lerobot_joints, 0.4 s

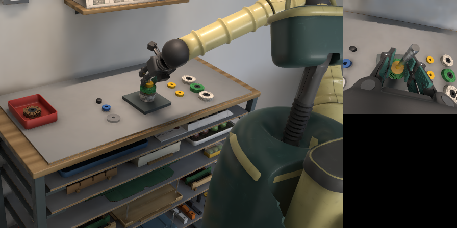R joints 133 21 66 122 -106 -70 104, 677 64 112, 71 0 -70, 0 -100 0, 31. Torso joints 455. Camera -475 658 756, 73 -45 -52, -46 -88 12
{"j1.pos": 133.0, "j2.pos": 21.2, "j3.pos": 65.6, "j4.pos": 122.1, "j5.pos": -105.9, "j6.pos": -70.2, "j7.pos": 104.4, "grip.pos": 27, "t1.pos": 454.7}

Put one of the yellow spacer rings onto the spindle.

{"j1.pos": 132.9, "j2.pos": 21.0, "j3.pos": 65.5, "j4.pos": 122.1, "j5.pos": -105.7, "j6.pos": -70.2, "j7.pos": 104.3, "grip.pos": 50, "t1.pos": 454.7}
